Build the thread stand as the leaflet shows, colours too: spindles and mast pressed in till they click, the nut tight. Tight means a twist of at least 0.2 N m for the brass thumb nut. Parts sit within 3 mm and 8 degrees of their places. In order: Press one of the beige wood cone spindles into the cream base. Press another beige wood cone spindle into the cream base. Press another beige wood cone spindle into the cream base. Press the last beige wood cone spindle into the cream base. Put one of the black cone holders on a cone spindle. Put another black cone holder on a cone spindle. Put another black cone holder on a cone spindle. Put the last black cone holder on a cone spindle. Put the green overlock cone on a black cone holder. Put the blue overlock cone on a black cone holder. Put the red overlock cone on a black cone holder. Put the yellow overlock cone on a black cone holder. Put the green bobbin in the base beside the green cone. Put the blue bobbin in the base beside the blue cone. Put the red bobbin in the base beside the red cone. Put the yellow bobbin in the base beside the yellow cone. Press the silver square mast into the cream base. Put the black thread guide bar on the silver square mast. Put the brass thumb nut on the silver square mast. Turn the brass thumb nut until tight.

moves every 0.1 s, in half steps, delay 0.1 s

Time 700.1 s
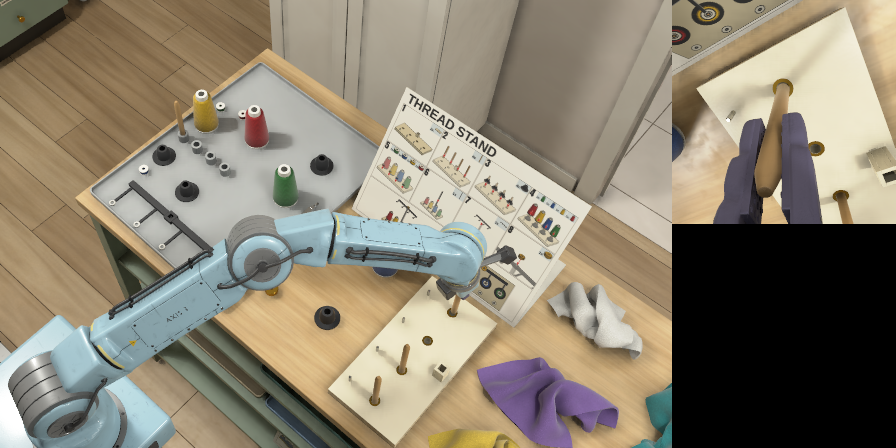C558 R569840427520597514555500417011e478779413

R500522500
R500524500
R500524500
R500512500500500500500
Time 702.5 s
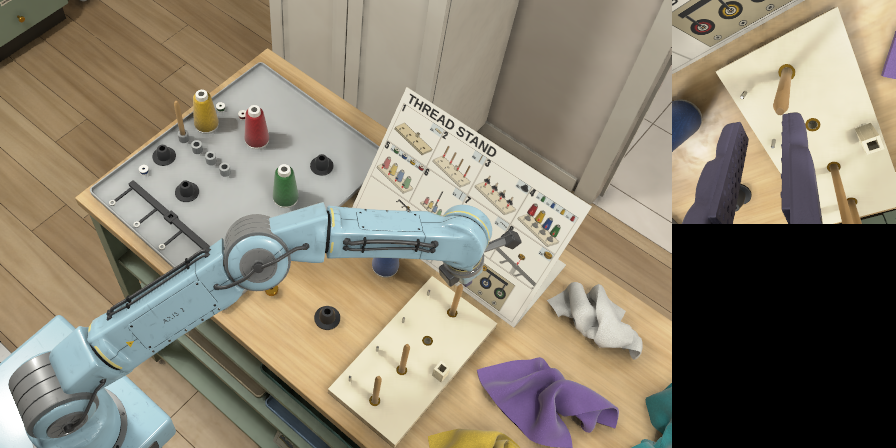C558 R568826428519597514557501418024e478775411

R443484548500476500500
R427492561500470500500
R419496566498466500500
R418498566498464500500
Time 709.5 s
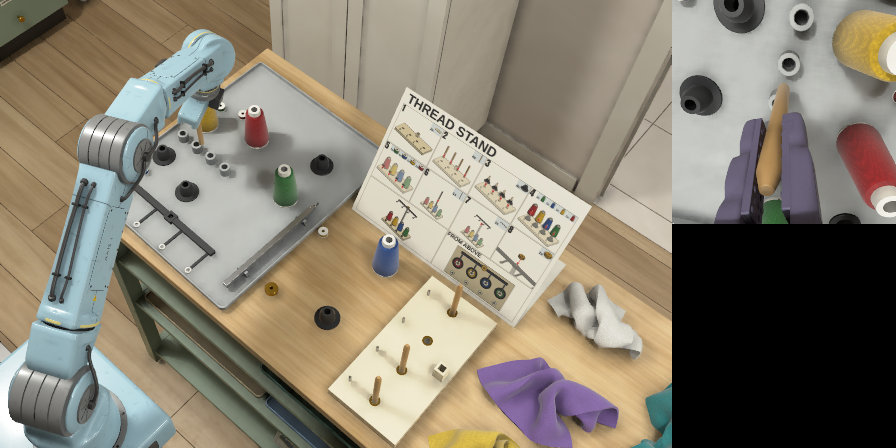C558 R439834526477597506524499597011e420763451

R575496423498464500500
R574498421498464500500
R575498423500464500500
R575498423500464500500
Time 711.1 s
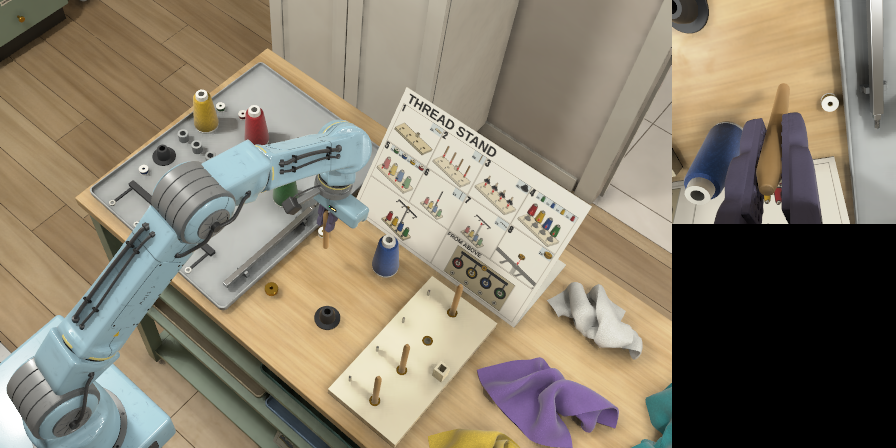C558 R506832458484597482424499565011e455752418

R575498425500464498500
R579496424500464498500
R577498423500464500500
R577500425500464500500
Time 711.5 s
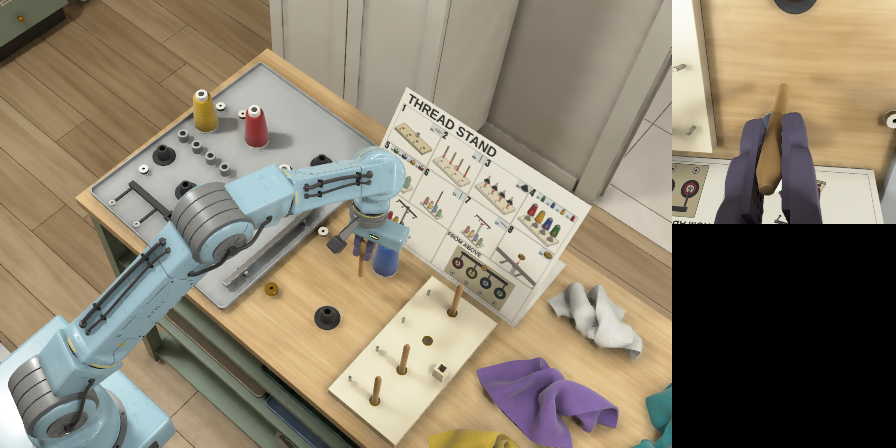C558 R523832441490597478409500542011e463754411

R579500424500464498500
R575502427500464498500
R575506425500466500500
R573508427500466500500
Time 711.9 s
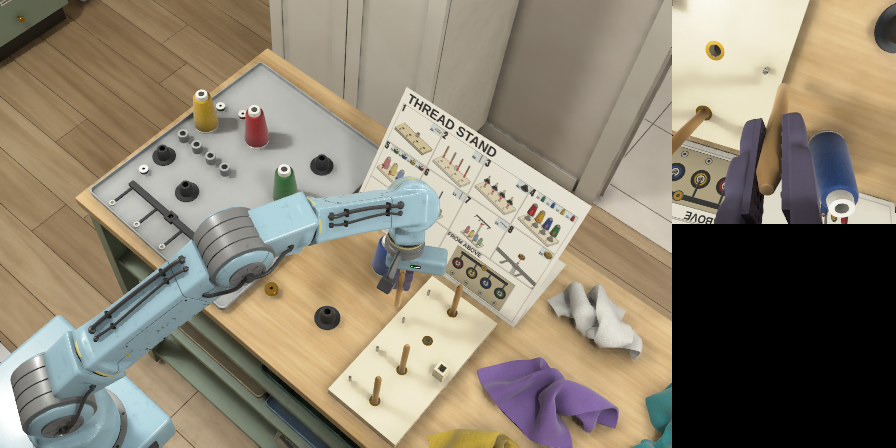C558 R540832424497597476401500515011e471758403

R563516439500470500500
R549522452500476500500
R528526471
R510526488500496498500
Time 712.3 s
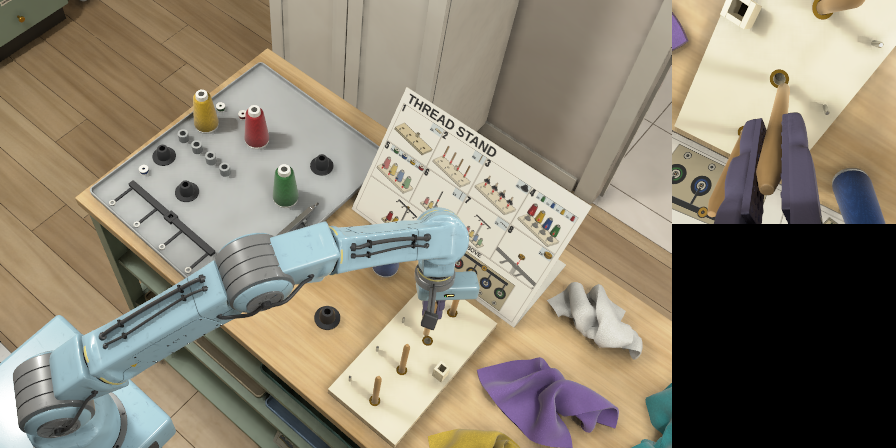C558 R553836412501597476400499495011e478765396

R502516500
hold
R500500500
hold
R500500500
R500508500
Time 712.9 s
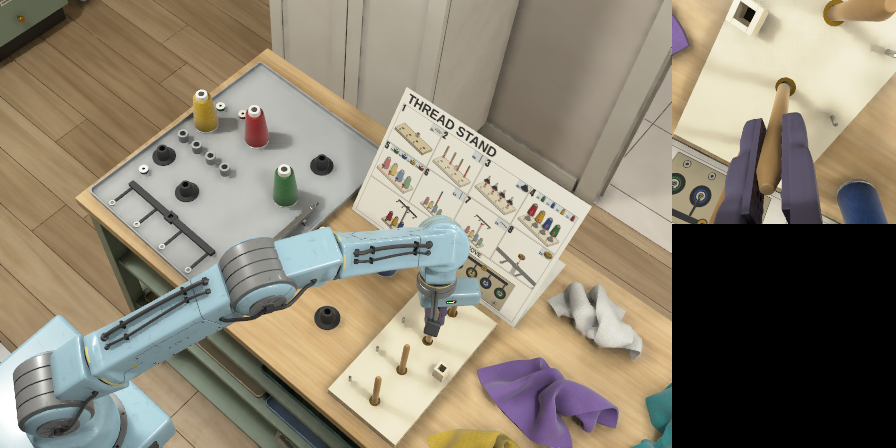C558 R553839412502597476400500494011e479767395

R498516502
R498522502502500500500
R500524502
R502524500
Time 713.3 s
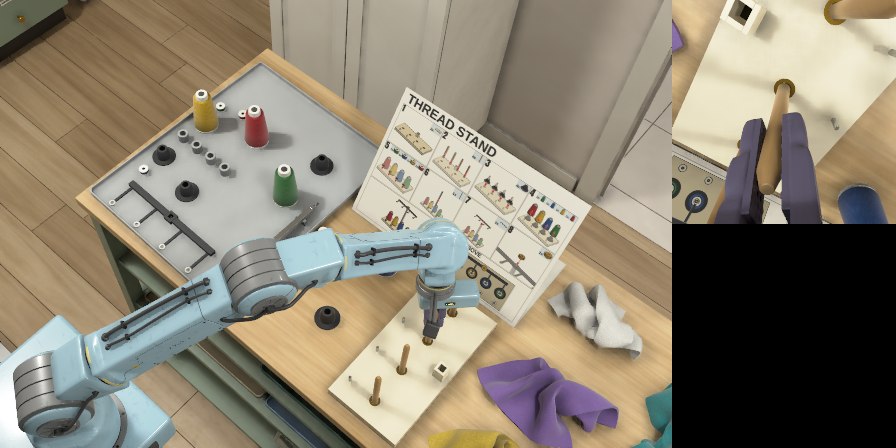C558 R553842412502597476400500494011e480767395

R500520500
R500512500
hold
hold
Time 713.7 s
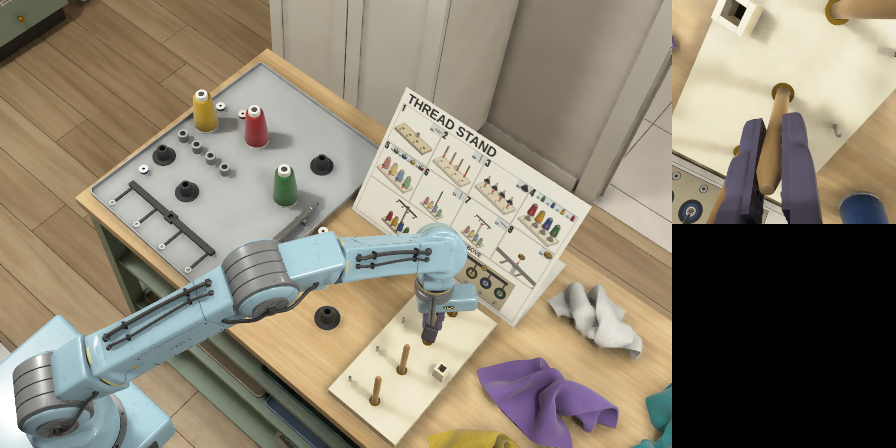C558 R553845412502597477400500494011e480769395

R502502500
R502496500
R502494500
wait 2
R500494500500500500535
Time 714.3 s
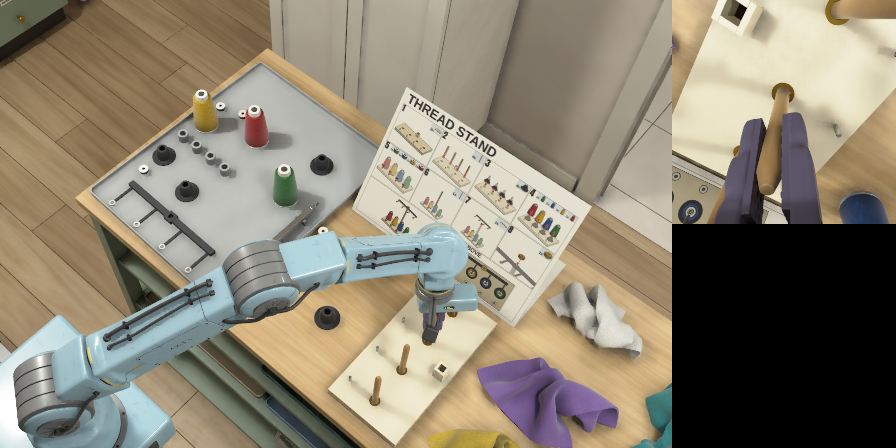C558 R553845412501597477400500494011e480769395

hold
hold
hold
hold
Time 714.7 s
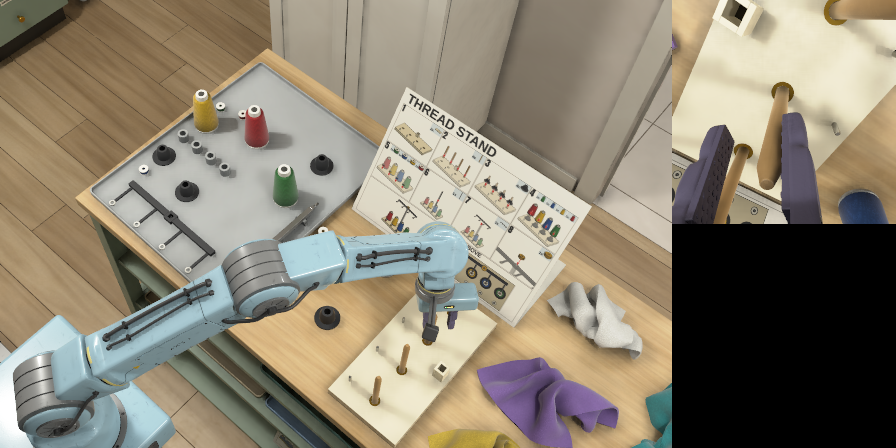C558 R553844412501597477400500494040e480768395

hold
R500494500
R496482501e494488491
R496466499
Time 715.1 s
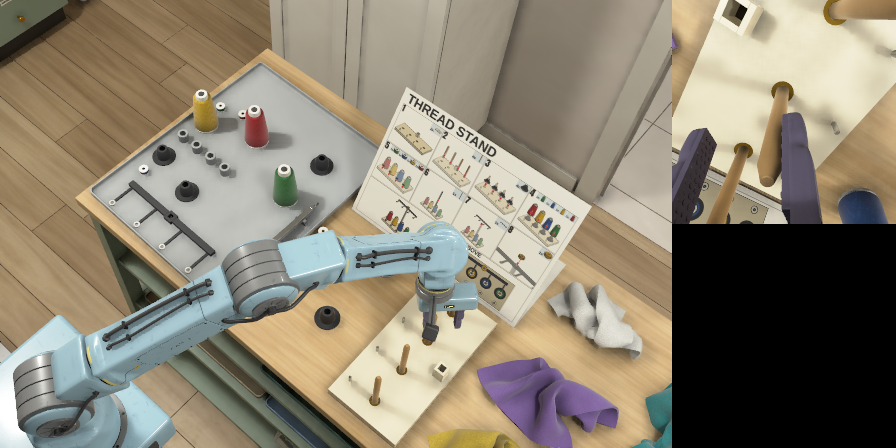C558 R553843412501597477400500494046e480768395

R496452499
R490446504498496498500
R481446505496494499500
R463460508492490499500
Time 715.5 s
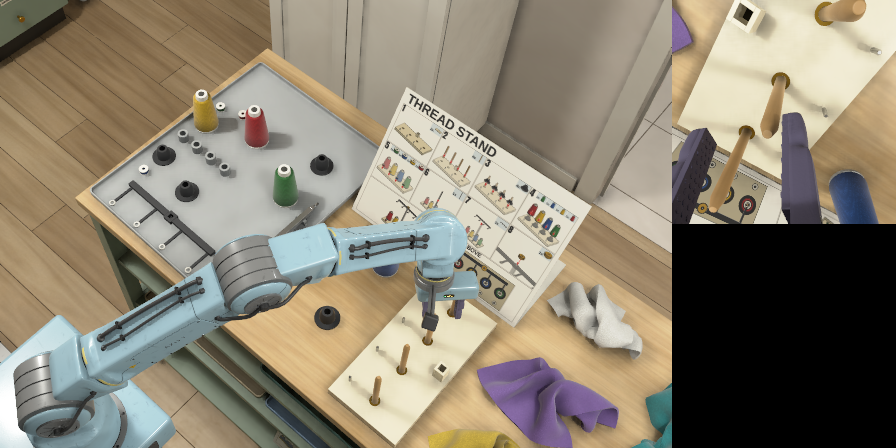C558 R551832412502597476400501492046e477763394

R443478513486484498500
R426498518481478497500
R416520520479474497500
R412538520479472495500
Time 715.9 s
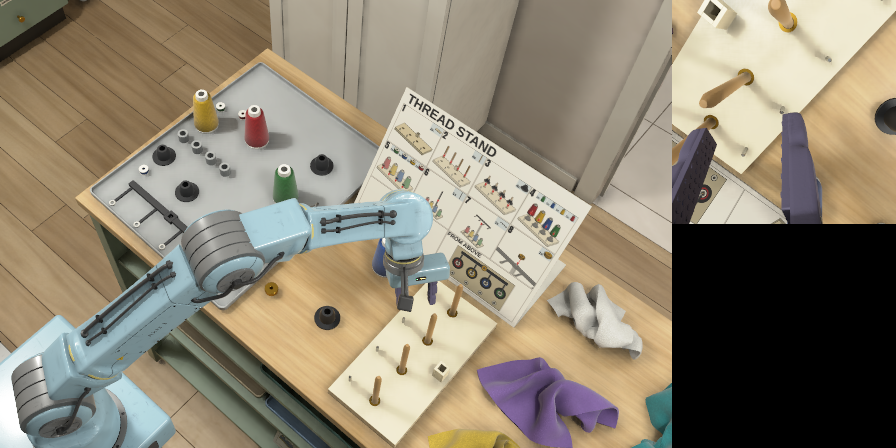C558 R538829415508594466402501479046e468752397

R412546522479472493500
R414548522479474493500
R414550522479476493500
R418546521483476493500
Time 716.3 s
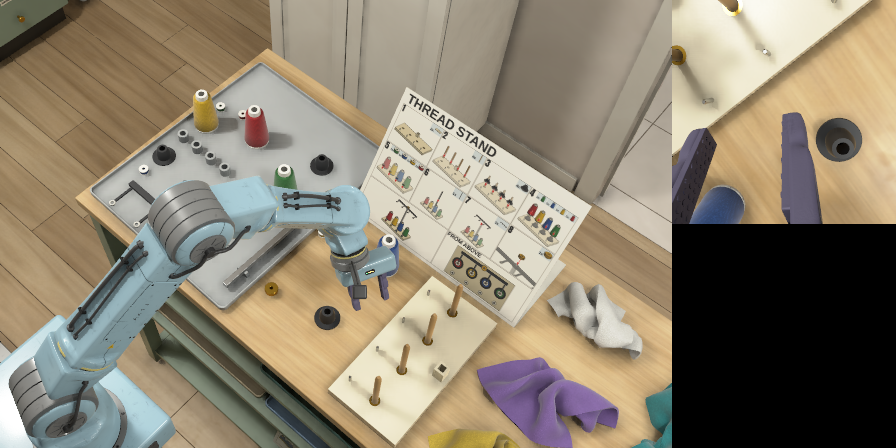C558 R518839419521586454409500459046e457745405

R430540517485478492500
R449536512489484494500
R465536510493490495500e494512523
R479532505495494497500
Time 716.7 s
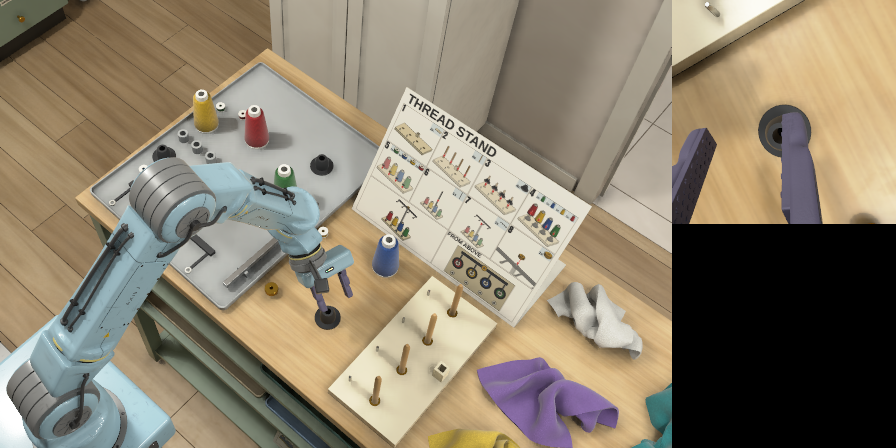C558 R505848423533580449416500446046e449744414

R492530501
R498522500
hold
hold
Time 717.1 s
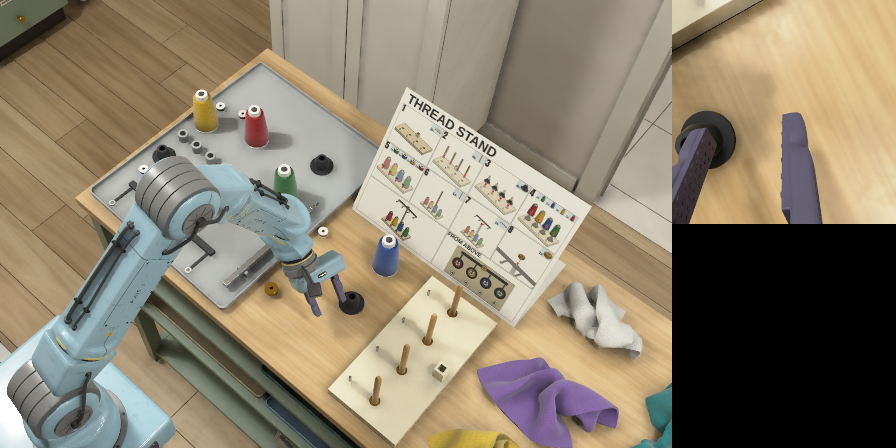C558 R503854423534579449417500445046e450747417

hold
hold
R509494503500494500500
R520486509500486500500
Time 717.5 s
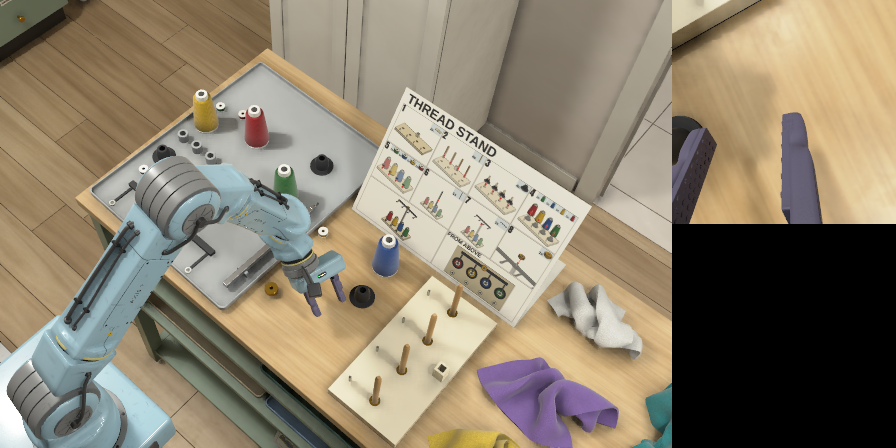C558 R503854423535579449417500444046e450747417

R531486513500476500500
R537492518500468500500
R540494522500466500500
R540494522500466500500
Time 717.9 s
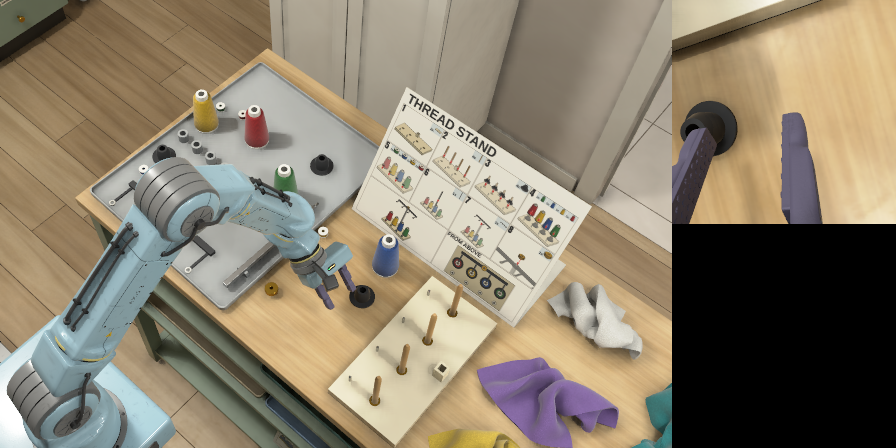C558 R510851427544579457430500429046e450746415

R540492522500466500500
R538494520500468500500
R531502517500474500500
R524510512500480500500
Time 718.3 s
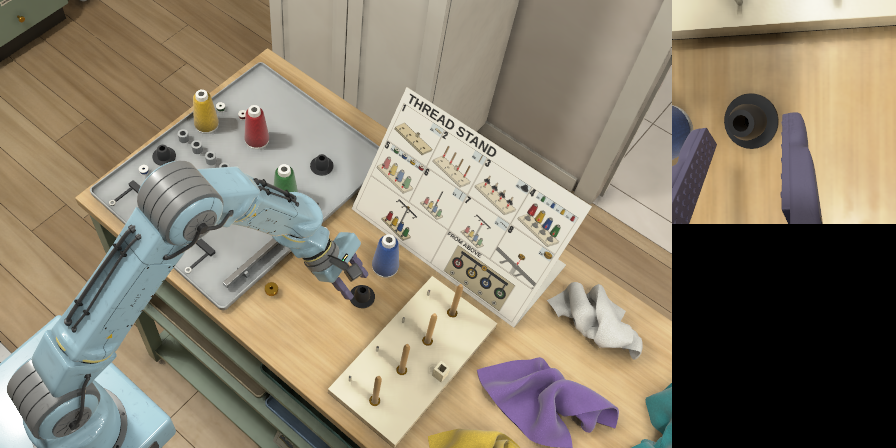C558 R518850432553579468449500414046e452746414

R513516508502488500500
R505520503
R500514500
hold
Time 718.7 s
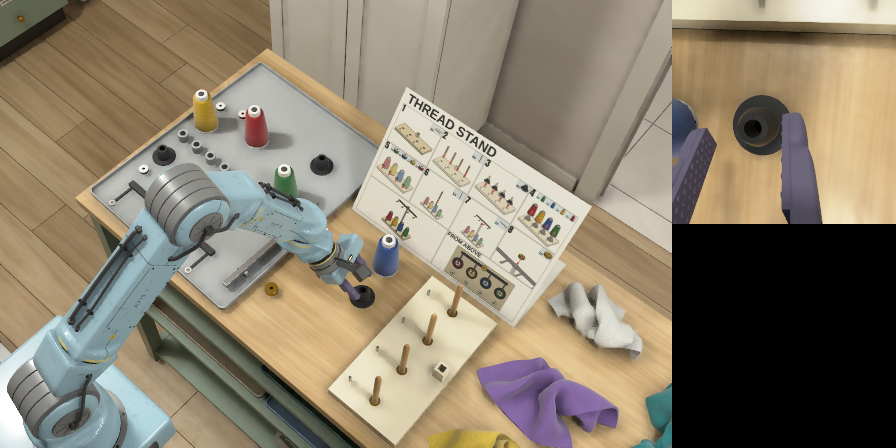C558 R521854433555579473455500410046e454749415

hold
hold
R505500503497500494500
R507500503494500489500
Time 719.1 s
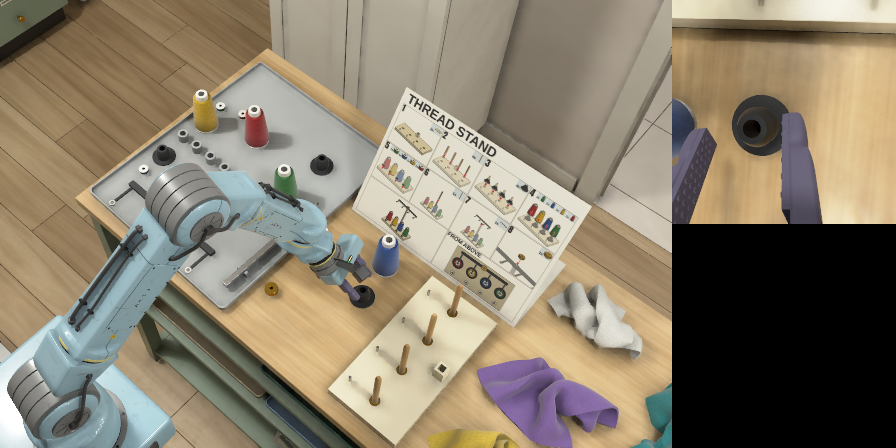C558 R521854433555579473455500411046e454749415

R507500505492500487500
R507500503492500487500
R507500505494500489500
R505500503497500492500
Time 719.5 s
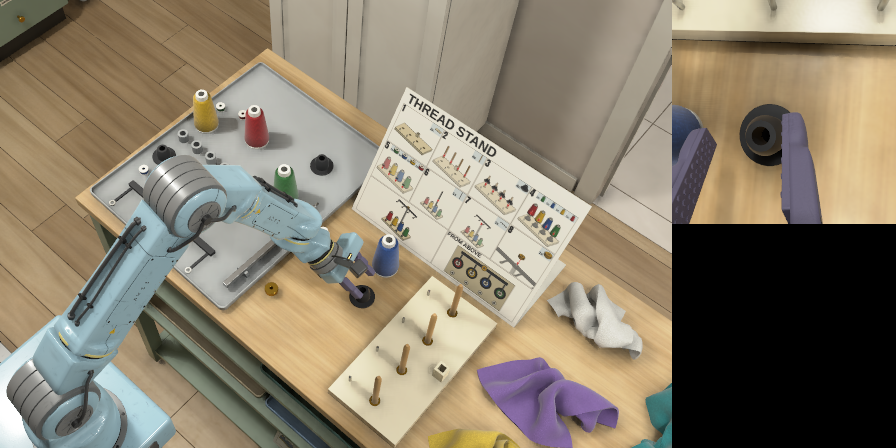C558 R522854434562572469455500411046e452751420

hold
R500500500500500498500
hold
hold
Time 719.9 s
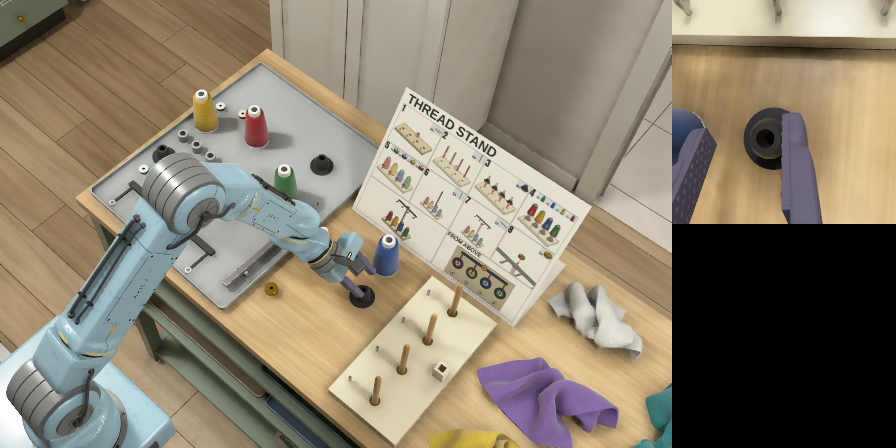C558 R523854434564569468455500411046e451752422

R500518498
R500534498
R502538502
R503532504
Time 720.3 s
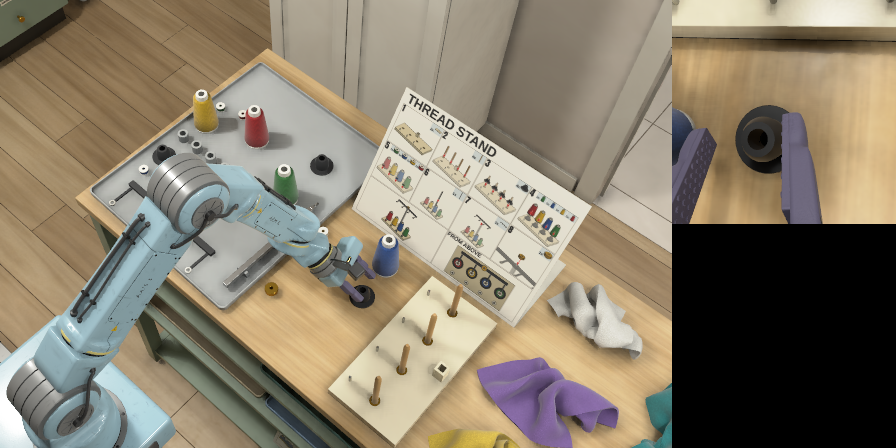C558 R523858434564570468455500411046e453754424

R500524502
R500518502
hold
hold
